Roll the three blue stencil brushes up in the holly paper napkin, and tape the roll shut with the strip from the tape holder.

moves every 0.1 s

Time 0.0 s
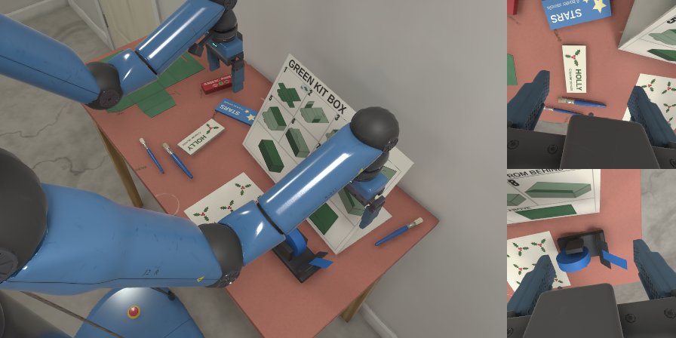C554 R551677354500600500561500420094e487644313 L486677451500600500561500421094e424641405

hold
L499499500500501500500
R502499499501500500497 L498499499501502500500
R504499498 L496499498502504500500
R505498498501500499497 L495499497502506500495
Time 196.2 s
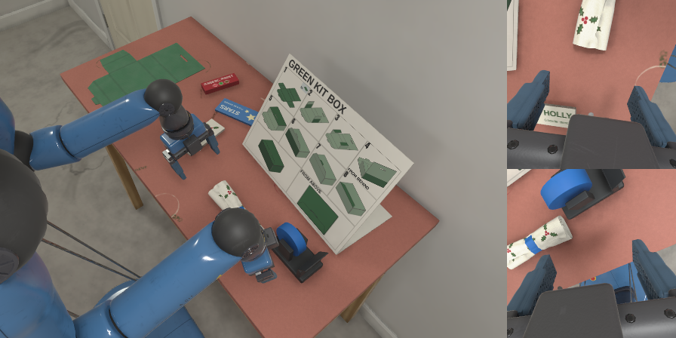C554 R508694335518594527533520408092e432656277 L470700399520598503423517438094e383658373

hold
hold
hold
hold
hold
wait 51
done
